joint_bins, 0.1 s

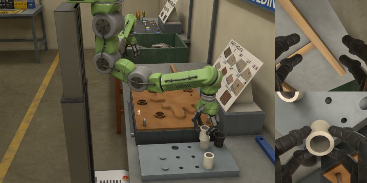R joints 24 -5 59 52 130 135 -34, 492 -378 163, 0 0 -100, -77 64 0, 24, tips 19 -21 145, 18 18 145, -18 14 144, -18 -17 144. L joints 71 -25 72 65 60 -148 -47, 206 550 192, 0 0 -100, -80 59 0, 63, tips 18 39 146, 18 -40 146, -18 -39 146, -18 39 147. Torso joints 812. Base. Camera 115 -1481 891, 6 90 -43, 100 -7 0

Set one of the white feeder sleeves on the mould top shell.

119 116 134 137 124 134 133 19 128 128 128 128 128 128 128 128 128 128 128 128 128 128 128 128 128 128 128 128 128 128 128 128 128 128 128 128 128 128 128 128 128 128 128 128
